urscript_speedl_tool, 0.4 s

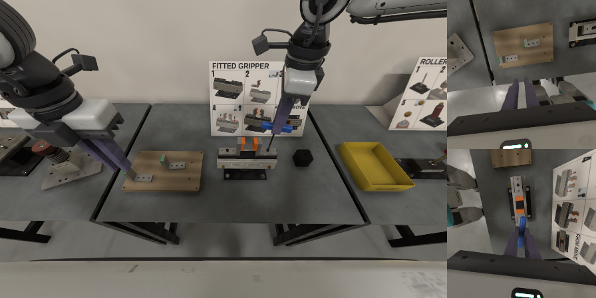R 149 290 305, 0 100 0, 24 -1 97, 15. L -247 303 188, 0 100 0, 100 0 -1, 16. Base. Head 0 52. Camera 1361, 0 79 62, 100 0 0

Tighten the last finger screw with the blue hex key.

speedl(in_tool([-0.001, 0.001, -0.014, 0.00, 0.00, 0.00]), a=5) # right
rq_move(244) # right
speedl(in_tool([0.000, 0.000, 0.000, 0.00, 0.00, 0.00]), a=5) # left
rq_move(223) # left
set_base([0.000, 0.000, 0.000])
set_head([0.00, 0.00])
